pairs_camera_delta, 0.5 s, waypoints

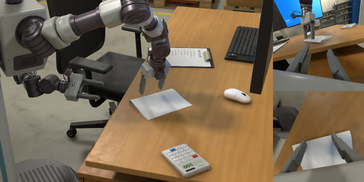R 60 -8 1784, -14 71 69, 87 -24 43, 80. L -148 -1 1772, 97 13 -23, -23 84 -49, 56. Camera 913, 0 -87 -50

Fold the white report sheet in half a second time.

R: position x=-6 y=+3 z=-35 rotation rx=+2.6 ry=+16.7 rz=+8.3 grip=-29 | L: position x=+4 y=-12 z=+21 rotation rx=-21.7 ry=-2.9 rz=+5.0
